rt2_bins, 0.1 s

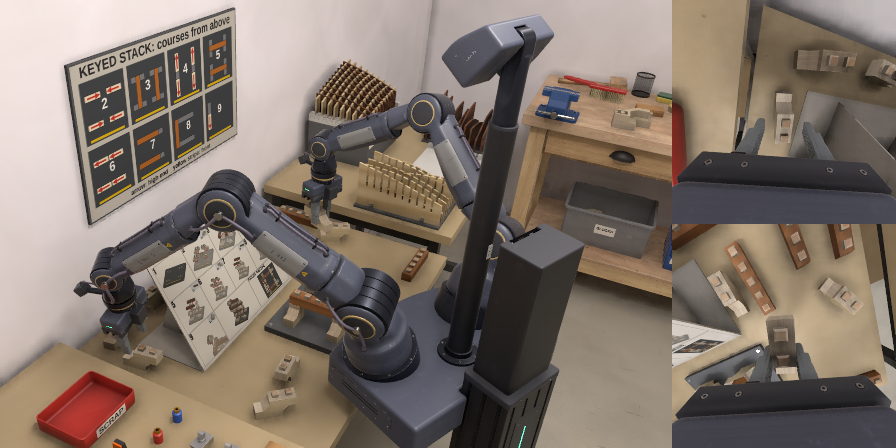R 569 -90 155, 1 0 -100, 9 -100 0, 29. L 467 518 90, 12 -18 -98, 54 -82 21, 54. Base. Camera -668 946 1105, 64 -57 -52, -63 -77 6

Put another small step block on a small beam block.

0 115 138 128 128 129 136 255 128 128 128 128 128 128 130 128 128 128
